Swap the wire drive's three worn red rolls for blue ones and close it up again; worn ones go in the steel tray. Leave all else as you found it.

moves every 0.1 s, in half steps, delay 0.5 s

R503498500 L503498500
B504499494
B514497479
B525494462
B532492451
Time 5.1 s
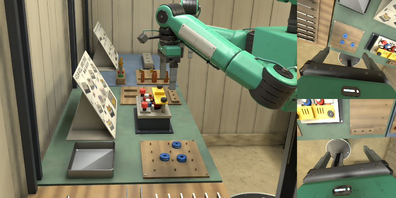C521 R548588638500600500479500598110e561574720 L518584514501600500479500598110e586566463

B533492449
B528493457
B518495472
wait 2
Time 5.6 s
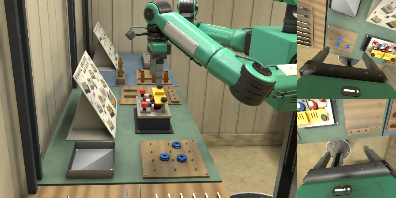C521 R543588650500600501489499599110e565574730 L500584529501600501489500599110e564566472

hold
hold
hold
hold
hold
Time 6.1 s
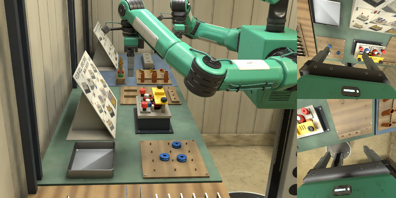C521 R541588661500600500498500600110e569574739 L488583545501600500498500600110e545566482

hold
hold
hold
R494504483500500500460e488492489 L512506511500500500460e503494497
R486508465500498500460e480478484 L526512524499498501460e508484491
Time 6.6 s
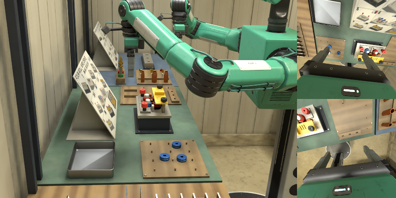C521 R540588661500600500498500600110e569574739 L487584545501600500498500600110e545566482

R477512446500498500460e468464473 L544520538499498501460e511468491
R468518429500496500460e459452459 L559528552501498501464e511454494
R462522418500496500468e451448449 L566534558500496500500e511456497
R458524412499496501500e442466438 L569536561501496499500e500476508
R457528414e438492432 L567540563501496499500e491500516
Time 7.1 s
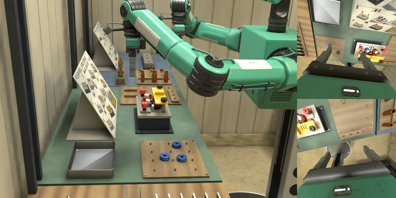C521 R538589658500600500497500600088e567572737 L490585547500600500497500600073e546564481

R457536417499498501500e439510430 L565544563
R462544421e445516430 L563552558
R466550425499498501500 L559558554503498500500
R477554443 L544560541
R486554462 L528556526500500500500
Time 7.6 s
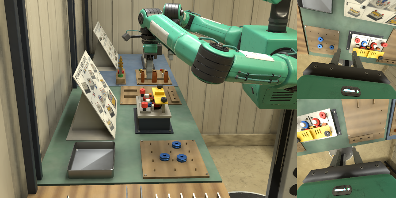C521 R527596636500600500494500600038e553562722 L506595563500600499494501600037e547556481

R494544483 L516544512
R498530496 L509530505
R503518500 L504516501
R503510500 L501510499
R501504499
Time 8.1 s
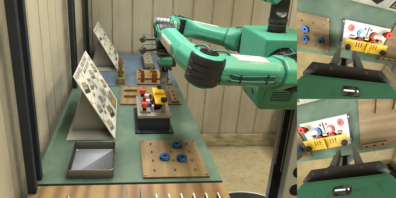C521 R519610619500600500493500600038e542567708 L519611576500600500493500600037e543562486

hold
hold
hold
hold
hold
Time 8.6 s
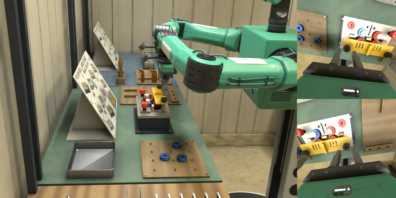C521 R518615619500600500493500600038e542570708 L520616576500600500493500600037e543565486

R504496501 L504498501
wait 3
R499504499500522500500 L501502501500526500500
R496510499500546500500 L501508501500556500500
R497516500501562499500 L501516501500578500500e497512503
R500522500501572499500 L501522501500588500500
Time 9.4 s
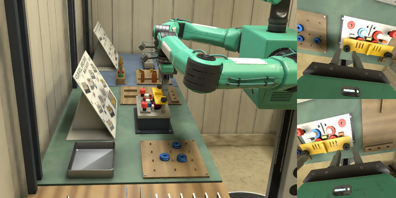C521 R519615619500600500493500600038e542570708 L520616576500600500493500600037e543565486

R500526500500572500500e500502500 L501526501500586500500
R500524500500562500500e500502500 L503526500500576500500
R503516500500544500500e500506500 L503518500500554500500
R503510500500526500477e499512499 L503510500500530500477
R503504500e499508499 L503504500500512500500
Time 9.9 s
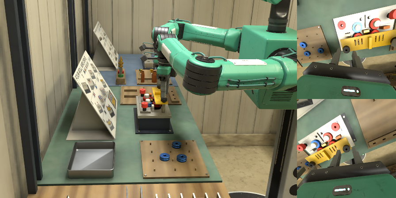C521 R518618619501600500536500593038e541571708 L520619577500600500545500589037e542568487

R503500500500502503500 L506500503500504500500
hold
hold
hold
R503500500500450500500 L504500501500450500500
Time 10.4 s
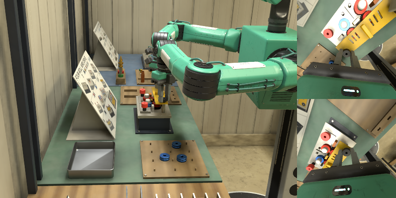C521 R517623619501600500567499574025e542572708 L519624576500600500578500562025e542571486

R503500500500400500500 L504500501500402500500
R503500500499382499500 L504500501500382500500
R503500500499380499500 L504500501501380501500e500492503
R503500500500382500500e499506499 L504500501501380501500
R503500500500382500500 L504500501500380500500
R503500500499382499500 L504500501500380500500
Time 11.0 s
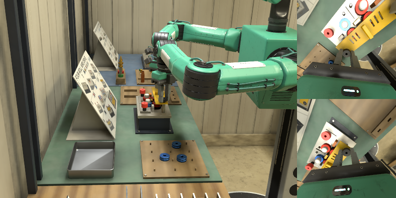C521 R517623619500600500547500588025e541573708 L519624576500600500561500579025e542571486

R503500500499398499514 L504500501500396500515
R503500500499480499510e500500500 L504500501500480500510e500502500
R503498500500570500500 L503498503501568501500
R501496499500610500500 L503496500500608500500
R501496499500616500500 L501496499500616500500
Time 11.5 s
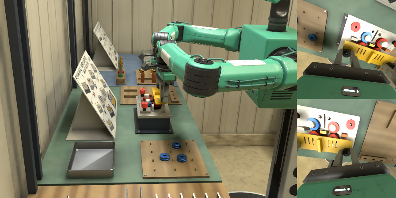C521 R517623619500600501441499581025e541574708 L519624576500600500456500590025e542568487

R501498501500618500500e500496500 L501498499500618500500
R501498501500618500500 L503498500500618500500
R503498500500618500500 L503498500500618500500
R503500500500602500484e500498500 L501500501499602501484
R501498499500518500500 L500498500499518501500
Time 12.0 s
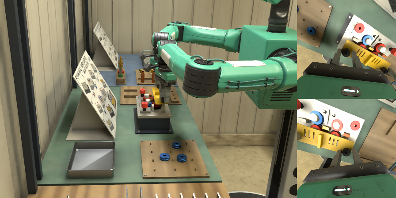C521 R518623619500600500465500594035e541574708 L520624577500600500482500598035e542570486

R503498500500430500500 L503498500500430500500
R503498500499390501500 L504498501500390500500e499494504
R503498500499382501500e500504500 L506498503500380500500
R503498500500382500492 L506498503501380499492
R503498500500382500500 L506498503503380500500
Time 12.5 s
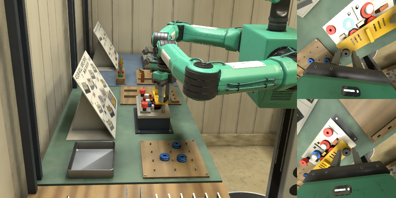C521 R517623619500600500558500581026e542573708 L519624577500600500571500570026e542571486

R503498500500382500500 L506498503503380500500e501492499
R503498500500398500515 L506498503503396500515
R503498500500480500510 L506498503500478500510
R503498500500570500500e500492500 L504498501500566500500
R500498500500610500500 L501500501501608499500
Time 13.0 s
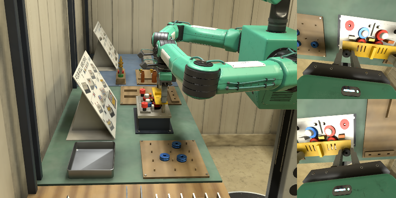C521 R517623619500600500461500592025e541574708 L519624576500600500478500597025e542570487

R500498500500618500500 L501500499500618500500
R503500500500618500500 L501498499500618500500
R503500500500618500500 L503498500500618500500e500502500
R503498500500618500500 L503498500500618500500
R503498500500600500484 L503498500499600501484
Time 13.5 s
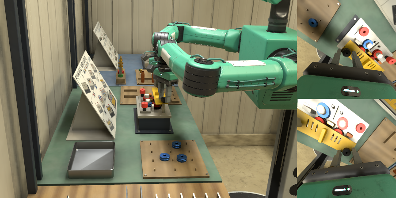C521 R518623619500600500446500584035e541573708 L520624577500600500461500592035e542570487

R503498500500518500500 L503500500500518500500
R503498500500430500500e498500496 L501498501500432500500
R503498500500390500500 L503498503500390500500e497496506
R503498500500382500492 L503498503501380499500
R503500500500382500500 L503500503501380499492
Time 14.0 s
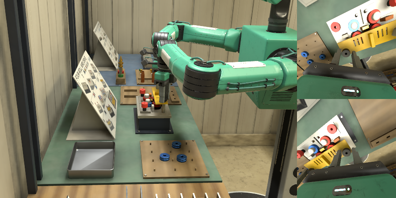C521 R518623619500600500550500586033e542573708 L520624577500600500564500577035e542571486

R501500499500382500500 L503500503501380501500e499494504
R501500499500382500500 L504500501501380501500
R501500499500398500514 L504500501501398501515
R503500500500482500509 L504500501501480499509
R503498500500570500500 L504500501501568499500e500502500
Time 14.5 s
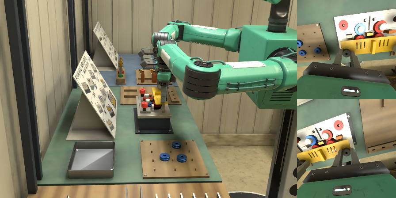C521 R518623619500600500482500598026e541573708 L519624576500600500499500600026e542570487

R503496500500610500500e502494504 L503498500501610501500
R500498500500618500500 L500496500501618501500
R500498500500618500500 L500498500500618500500
R503500500500618500500 L503500500499618501500
R503498500500618500500e500496500 L503498500499618501500
